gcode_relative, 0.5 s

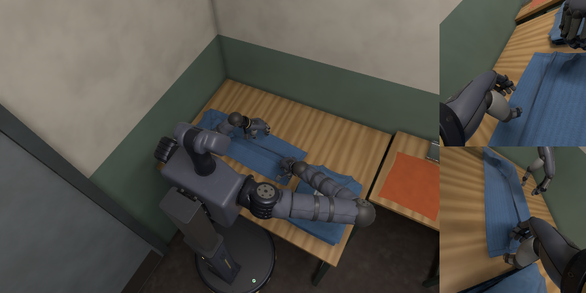R 376 -165 888, 0 0 -100, 59 81 0, 40, tips 15 19 125, 21 74 125, 4 74 125, -12 74 122, -28 77 109. L 496 42 923, 5 -3 -100, -76 65 -6, 40, tips 15 -19 124, 21 -74 125, 4 -74 125, -13 -75 122, -28 -77 109. Base. Camera -276 -457 2243, 38 41 -83, 54 -82 -16

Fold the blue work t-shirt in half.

T1 G91 G1 X-7.9 Y1.8 Z-4.8 A-0.2 B-0.5 C12.1 S39.9
T2 G91 G1 X32.1 Y-84.6 Z-12.5 A0.4 B0.8 C-14.6 S40.1
